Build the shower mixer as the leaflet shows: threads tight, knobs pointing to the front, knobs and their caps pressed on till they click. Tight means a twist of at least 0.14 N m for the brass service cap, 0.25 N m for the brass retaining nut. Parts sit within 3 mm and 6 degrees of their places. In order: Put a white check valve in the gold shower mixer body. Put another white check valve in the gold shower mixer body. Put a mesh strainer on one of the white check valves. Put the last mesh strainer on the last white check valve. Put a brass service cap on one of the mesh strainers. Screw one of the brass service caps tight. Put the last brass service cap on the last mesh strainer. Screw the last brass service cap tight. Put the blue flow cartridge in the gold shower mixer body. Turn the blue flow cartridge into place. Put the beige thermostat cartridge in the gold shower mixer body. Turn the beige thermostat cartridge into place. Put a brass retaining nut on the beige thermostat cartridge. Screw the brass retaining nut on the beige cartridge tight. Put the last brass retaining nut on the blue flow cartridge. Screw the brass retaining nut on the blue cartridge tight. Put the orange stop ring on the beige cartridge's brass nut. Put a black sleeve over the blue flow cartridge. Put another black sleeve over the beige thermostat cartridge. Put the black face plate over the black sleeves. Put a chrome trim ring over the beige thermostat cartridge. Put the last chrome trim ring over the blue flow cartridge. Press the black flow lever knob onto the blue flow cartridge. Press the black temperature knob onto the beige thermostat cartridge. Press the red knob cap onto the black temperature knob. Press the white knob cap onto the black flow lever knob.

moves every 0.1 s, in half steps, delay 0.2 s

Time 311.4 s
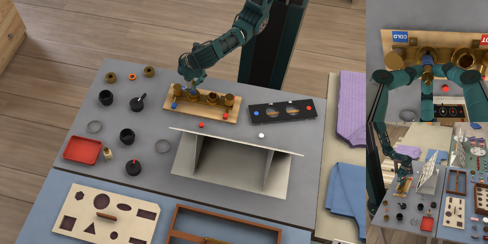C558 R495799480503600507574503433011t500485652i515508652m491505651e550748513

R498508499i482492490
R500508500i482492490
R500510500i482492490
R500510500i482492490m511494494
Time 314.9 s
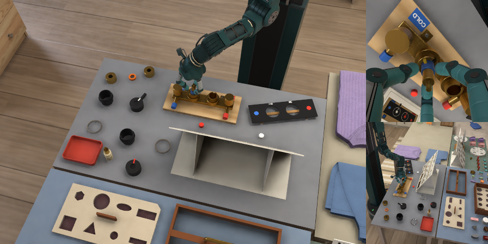C558 R495804481500600501599499510029t500477652i520511652m481511653e562751526

hold
hold
R504498500
R508496502499500497500t500502500i498499500m503498500
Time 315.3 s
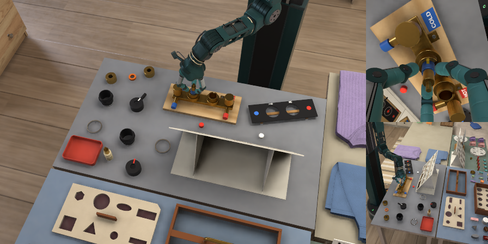C558 R495804481499600500595500530029t500477652i520511652m481511653e563751528

Rt500504500i496498500m505497500
Rt500504500
Rt500504500i496498500m505497500
R500500500t500504500i496498500m505497500
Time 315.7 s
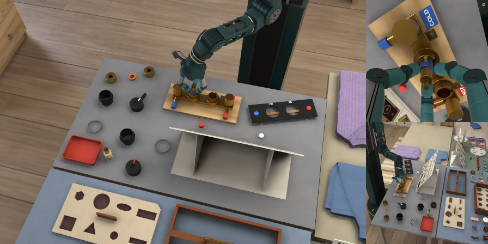C558 R496804481501600500595499530023t500480652i518510652m484509653e564751528

Rt500504500i496498500m505497499
Rt500499500i496498500m500500499
Rt500499500i498499500m500500499
Rt500504498i496497497m507496496
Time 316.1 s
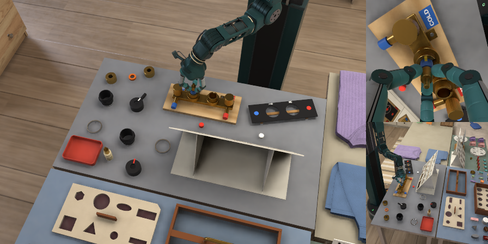C558 R496804481501600500595499530016t500483653i514508653m487508653e564751528

Rt500509497i492495495m512493495
R500498500500502500500t500507497i493496496m510494495
R500498500500518500500t500507497i492495496m510494495
R500498500500534500500
R500500500502542501500
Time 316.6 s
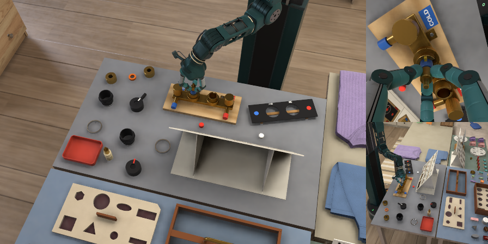C558 R496804481501600500596499529013t500484652i513507652m488507653e564751528

R500500500502544501500
R500500500500544500500
R502500501500544500500
R500498500500542500500
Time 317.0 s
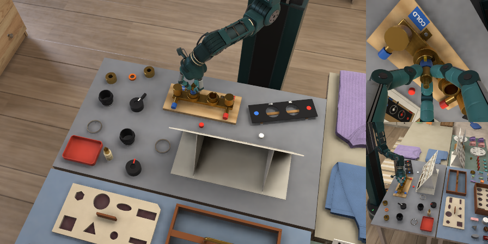C558 R496804481500600500600500503013t500484652i512507652m488507653e562751526

R500498500500542500500
R502500501503542499500
R500500500503544499500
R500500500500544500500
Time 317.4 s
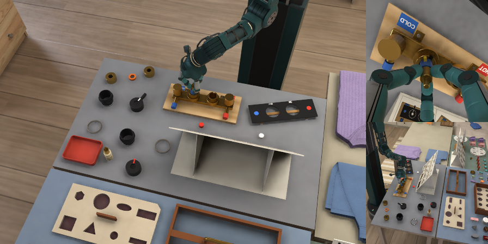C558 R496804481500600500596500472013t500484652i512507652m488507653e559750523

R500500500500544500500
R502500501501542498500
R502500501501540498500
R500500500500526500500
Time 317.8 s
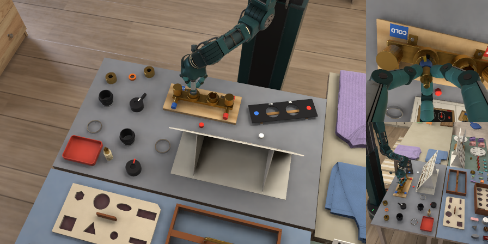C558 R496804481500600500582500443013t500484652i512507652m488507653e556750519

R500500500
hold
hold
R500500500501502498500
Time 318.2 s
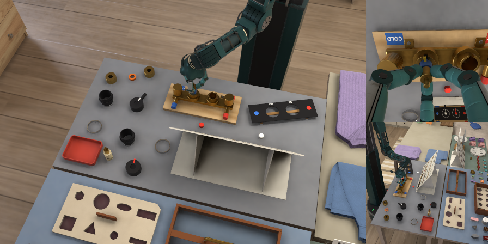C558 R496804481500600500570500428013t500484652i512507652m488507653e554749517

R500500500503506499500
R500500500502510501500
R500500500500512500500
Ri493495496m511495495
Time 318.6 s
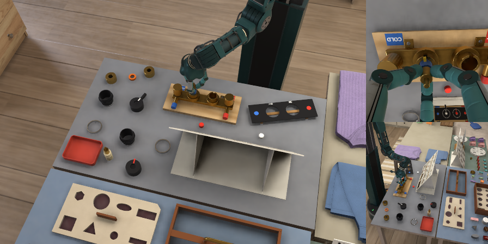C558 R496804481500600500569500427013t500484652i512507652m488507653e553749516

R499502502500504500500
hold
R500504500m511495495
R500504500i493495496m511495495
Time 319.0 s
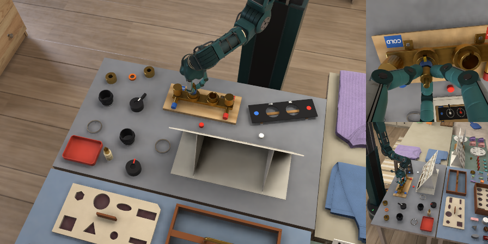C558 R496804481500600500564500423013t500484652i512507652m488507653e552749516

R500506500i493495496m511495495
R500506500i493495496m511495495
Rm511495495
R500502500m511495495
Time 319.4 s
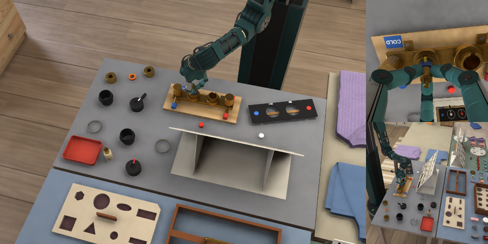C558 R496805481500600500564500423013t500484652i512507652m488507653e552749516

R500504500m511495495
R499504502m511496495
Rt500508497i493495496m512495494
R500500500t500509496i492494495m513495493
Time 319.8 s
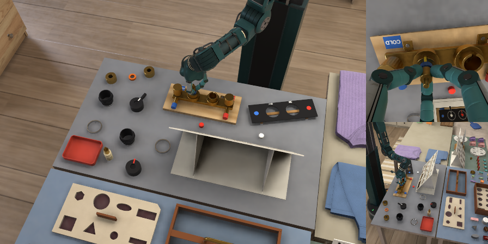C558 R496806481500600500564500423013t500484652i512507652m488507653e552749515

Ri492494495m513495493
Ri492494495m513495493
Ri492494496m513495494
Ri492494496m513495494
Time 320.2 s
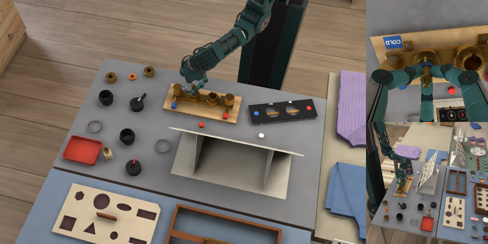C558 R496806481500600500564500423013t500484652i512507652m488507652e552749515

Ri492494496m513495494
R502500501t500504498i496497498m507497497
Rt500500499i500500499m501500500
Rt500499500i501500500m499500500
Rt500499500i501501500m499501500
Rt500498500i502501500m498501499
Rt500497500i503502500m498501499
Rt500494500i505503500m493504499
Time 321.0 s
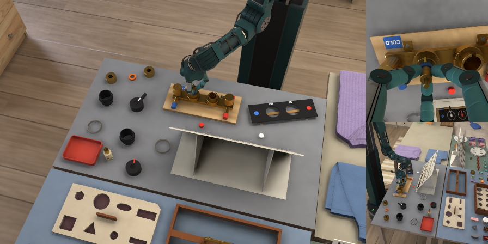C558 R496806481500600500564500423017t500482652i514508652m486508653e552749516

Rt500497500
Rt500498500m496503500
Ri502501500
hold
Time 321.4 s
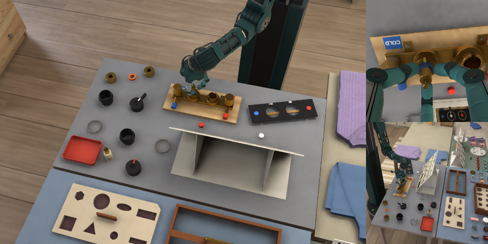C558 R496806481500600501564500423028t500477652i518511652m481511652e552749516

hold
R500488500
R500472500
R498450499
R495438497501496498500
R482450491501484498500
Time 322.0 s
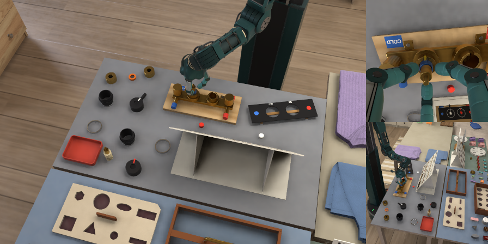C558 R496803481500600500564500423029t500477652i520511652m480511652e552749516

R470470485500472500500
R463484479500466500500
R462490477500466500500
R462494477500464500500
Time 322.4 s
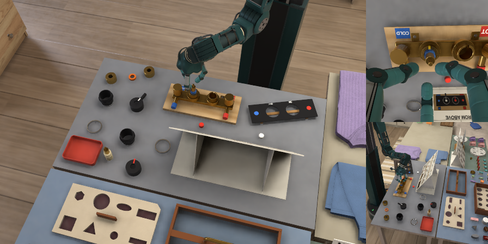C558 R493793479500600501572500430029t500477652i520511652m480511652e550748514

R462492479500464500500
R462492479500464500500
R462490479497466501500
R462490479497466501500
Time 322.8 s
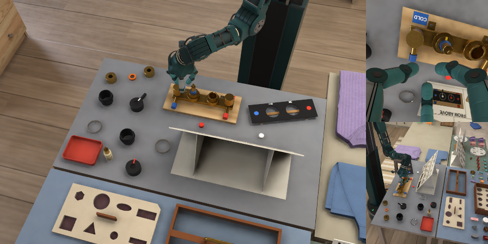C558 R485791475501600501587500451029t500477652i520511652m480511652e546747511

R463490479499464502500
R464490478499464502500
R464490478500466500500
R462490477500466500500
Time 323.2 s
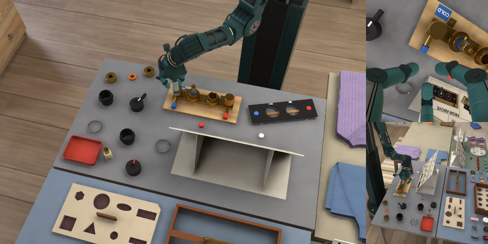C558 R477789470501600501597500475029t500477652i520511652m480511652e542745508

R463492479500464500500
R462492481497466501500
R466492483497470501500
R475494487500478500500
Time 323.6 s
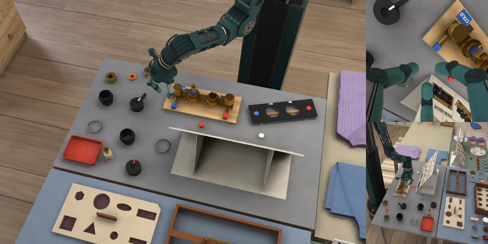C558 R469788465501600501600499500029t500477652i520511652m480511652e537743506

R485494490500484500500
hold
hold
R500500500
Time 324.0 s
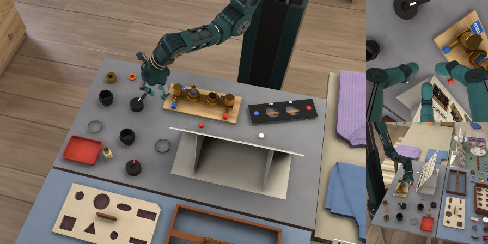C558 R464786462501600501599499517029t500477652i520511652m480511652e532741504

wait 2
R501500498
R502500496 B500500499
hold
B500500497
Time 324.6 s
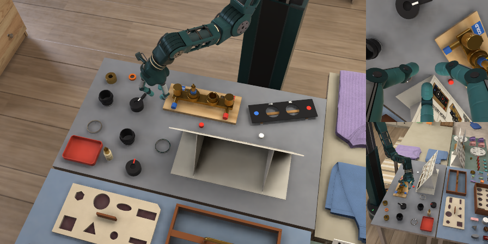C558 R464786462501600501598499518029t500477652i520511652m480511652e532741504

R503500499 B500500497
R504500497500498500500 B500500496
R504500497 B500500496
R503500495 B500500494
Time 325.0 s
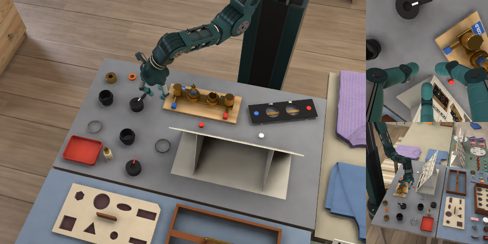C558 R463786462501600501598499517029t500477652i520511652m480511652e532741504

R504500493500498500500 B500500494
R506500492 B500500494
R506500492500498500500 B500500493
R507500490500498500500 B500500492
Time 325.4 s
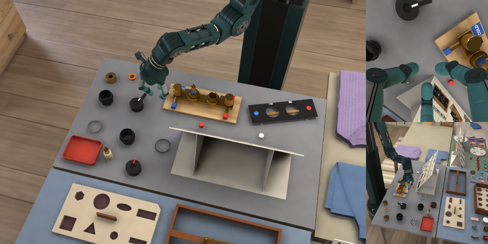C558 R463786463501600501599499517029t500477652i520511652m480511652e532741505

R507498490 B500500492
R510498489500496500500 B500500492
R511500487 B500500491
R511502487500496500500 B500500490
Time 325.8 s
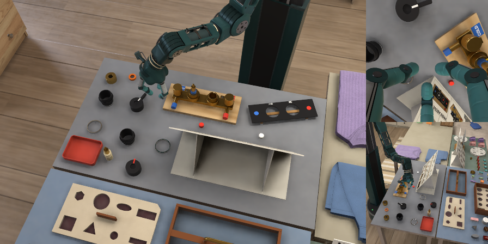C558 R463786463500600501599499517029t500477652i520511652m480511652e532741505

R509500487500496500500 B500500489
R512500486500496500500 B500500488
R513500484500496500500 B500500488
R513500482500496500500 B500500488
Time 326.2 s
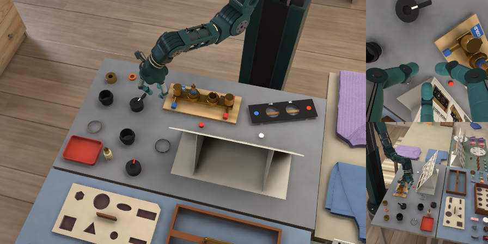C558 R462786464500600501599500517029t500477652i520511652m480511652e531741505

R513500482498496499500 B500500487
R514500480498496499500 B500500486
R516500481500494500500 B500500486
R515500479500494500500 B500500485
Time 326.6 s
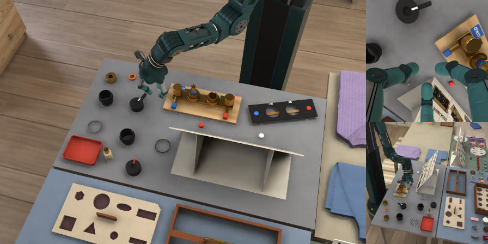C558 R462786464500600500599500516029t500477652i520511652m480511652e531741506

R515500479500494500500 B500500485
R516500477500494500500 B500500484
R518500478500494500500 B500500484
R518500478500494500500 B500500483
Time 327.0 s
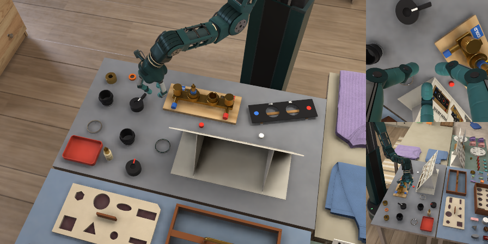C558 R462786465500600500599500516029t500477652i520511652m480511652e530741506

R519500476500494500500 B500500483
R520500474500494500500 B500500482
R521500472500494500500 B500500481
R521500472500492500500 B500500481
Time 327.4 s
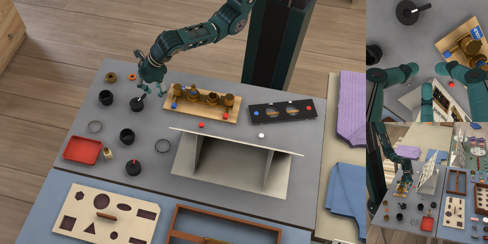C558 R461786465500600500599500515029t500477652i520511652m480511652e530741507

R521500472500492500500 B500500481
R521500470500492500500 B500500480
R521500470500492500500 B500500480
R523500471498492499500 B500500479
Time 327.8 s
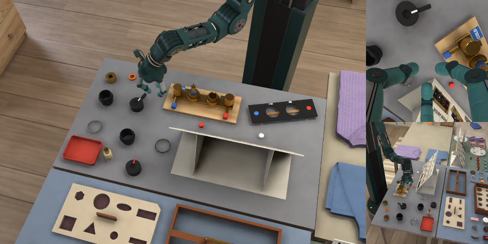C558 R461786465500600501599500515029t500477652i520511652m480511652e530741508

R524500470498492499500 B500500479
R522498469500492500500 B500500478
R523498467500492500500 B500500478
R524500465500492500500 B500500478
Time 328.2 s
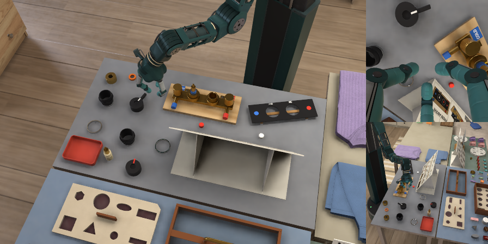C558 R461786466500600500599500515029t500477652i520511652m480511652e529742508

R526500466500492500500 B500500478
R526500466500490500500 B500500477
R526500466500490500500 B500500476
R525500463498492499500 B500500476
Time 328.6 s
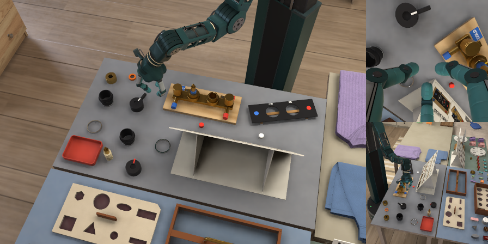C558 R461786466500600501599500514029t500477652i520511652m480511652e529742509

R525500463498492499500 B500500476
R527500464500490500500 B500500476
R528500462500490500500 B500500476
R528500462500490500500 B500500476
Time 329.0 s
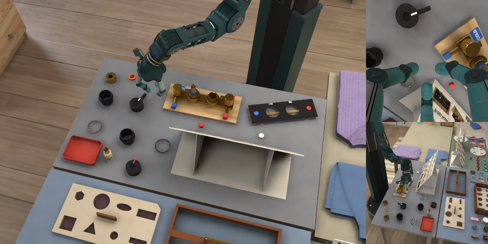C558 R460786466500600500599500514029t500477652i520511652m480511652e528742510

R528500462500490500500 B500500475
R528500462500490500500 B500500474
R528500462500490500500 B500500474
R529500461500490500500 B500500474
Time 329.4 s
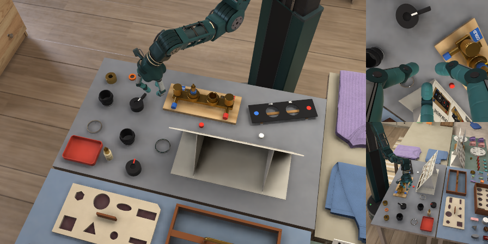C558 R460786466500600500599500514029t500477652i520511652m480511652e527742510

R530500462499490497500 B500500474
R530500462499490497500 B500500474
R530500459500490500500 B500500474
R530500459500490500500 B500500474
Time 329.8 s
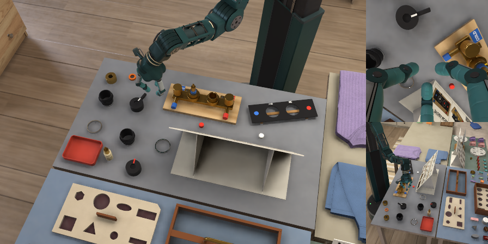C558 R460786467500600501599500514029t500477652i520511652m480511652e527741511

R530500459500490500500 B500500473
R530500459500490500500 B500500473
R530500459500490500500 B500500473
R531500460498488499500 B500500474
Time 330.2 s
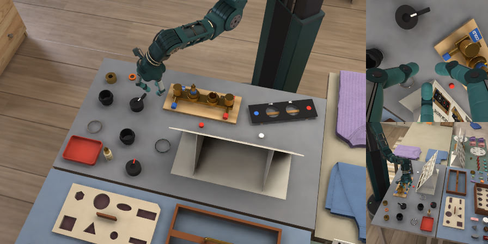C558 R460786467500600501599499514029t500477652i520511652m480511652e526741512

R531500460498488499500 B500500474
R531500460500490500500 B500500473
R530500459500490500500 B500500473
R530500459500490500500 B500500473
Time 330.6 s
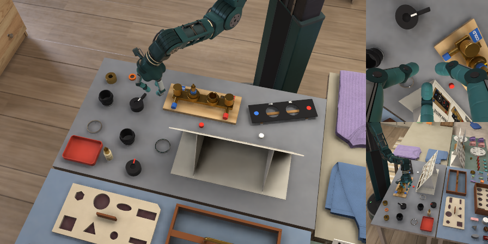C558 R460786467500600500599499514029t500477652i520511652m480511652e525741513

R530498459500490500500 B500500473
R530498457500490500500 B500500473
R530500457498488499500 B500500473
R530500457498488499500 B500500473
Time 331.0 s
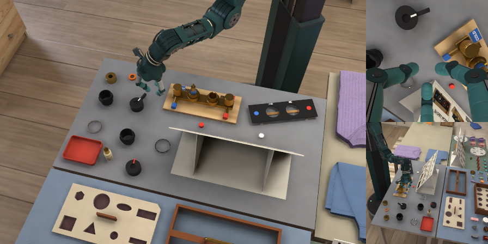C558 R460786467500600501599500513029t500477652i520511652m480511652e525741513

R530500459500490500500 B500500473
R530500459500490500500 B500500474
R531500460500488500500 B500500474
R532500458500488500500 B500500474
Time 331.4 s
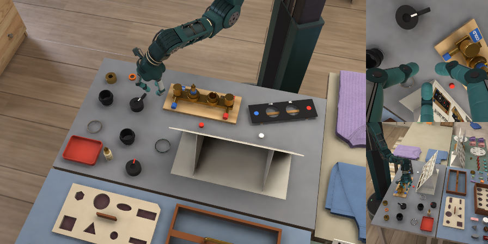C558 R460786467500600500599500514029t500477652i520511652m480511652e524740514

R530500459500490500500 B500500473
R530500459498490499500 B500500473
R529500461498490499500 B500500474
R531500460500490500500 B500500475
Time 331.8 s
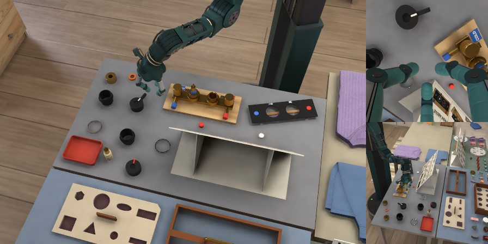C558 R460786467500600501599500514029t500477652i520511652m480511652e524740515

R531500460500490500500 B500500475
R530500459500490500500 B500500474
R529500461500490500500 B500500475
R529498461500490500500 B500500475
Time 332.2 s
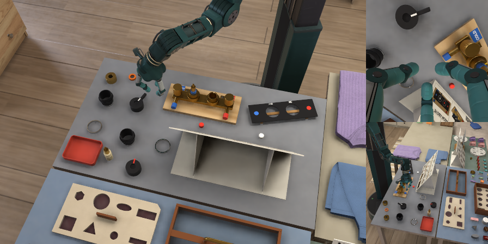C558 R460786467500600500599500514029t500477652i520511652m480511652e524740515

R528498462498490499500 B500500476
R528500462498490499500 B500500475
R528500462500490500500 B500500476
R528500462500490500500 B500500476
